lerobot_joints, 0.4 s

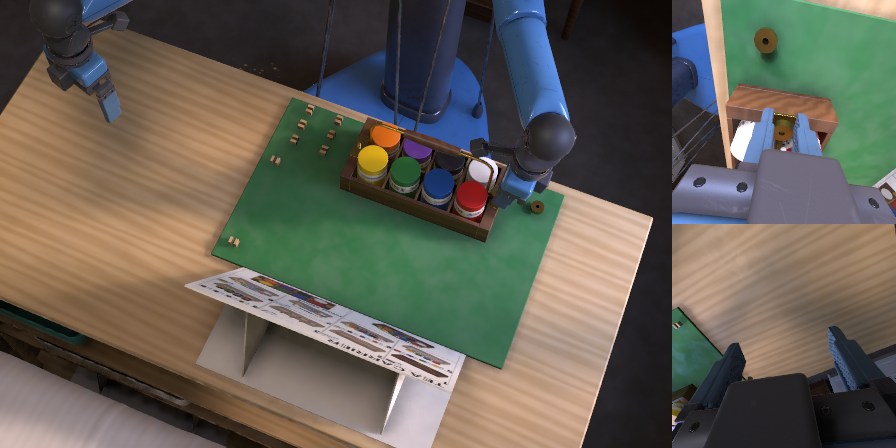R joints 9 31 79 0 -109 2, 602 -302 234, 0 0 -100, -20 -98 0, 94. L joints 35 -4 98 9 -99 62, 358 366 83, 2 -17 -98, 100 9 0, 24. Torso joints 815. Base. Camera 1191 489 1614, -38 -21 -90, -48 88 0
{"right_j1.pos": 9.3, "right_j2.pos": 30.7, "right_j3.pos": 78.8, "right_j4.pos": -0.2, "right_j5.pos": -109.4, "right_j6.pos": 2.4, "right_grip.pos": 100, "left_j1.pos": 34.6, "left_j2.pos": -3.7, "left_j3.pos": 98.2, "left_j4.pos": 8.9, "left_j5.pos": -99.3, "left_j6.pos": 61.5, "left_grip.pos": 25, "t1.pos": 815.1, "forward.pos": 0.0, "left.pos": 0.0, "turn_left.pos": 0.0}

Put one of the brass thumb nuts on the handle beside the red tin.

{"right_j1.pos": 9.3, "right_j2.pos": 30.7, "right_j3.pos": 78.7, "right_j4.pos": -0.2, "right_j5.pos": -109.4, "right_j6.pos": 2.4, "right_grip.pos": 100, "left_j1.pos": 33.6, "left_j2.pos": -2.2, "left_j3.pos": 96.5, "left_j4.pos": 7.7, "left_j5.pos": -100.7, "left_j6.pos": 49.5, "left_grip.pos": 16, "t1.pos": 814.9, "forward.pos": 0.2, "left.pos": -0.1, "turn_left.pos": 0.0}
